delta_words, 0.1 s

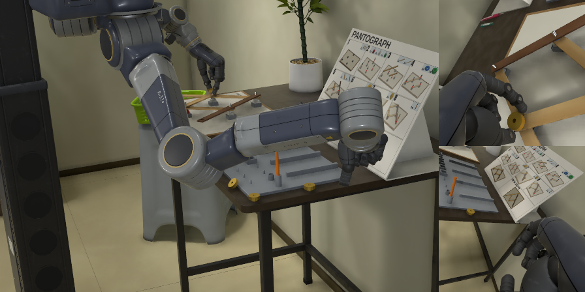R 203 495 1233, -8 95 30, 33 -26 91, 16, tips 18 25 107, 17 68 108, 6 43 74, -10 40 66, -22 39 60. L -57 561 2164, 0 100 0, -93 0 36, 3, tips 0 -34 124, 31 -61 126, 6 -44 69, -10 -41 62, -22 -41 56. Base. Camera 629, -2 33 94, 100 6 0

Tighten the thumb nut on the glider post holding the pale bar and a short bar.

R right 0 open 1t500500500i500500500m500500500r500500499l500501500 L right 0 open 10t509508500i491492500m500500500l500500500 B500500500
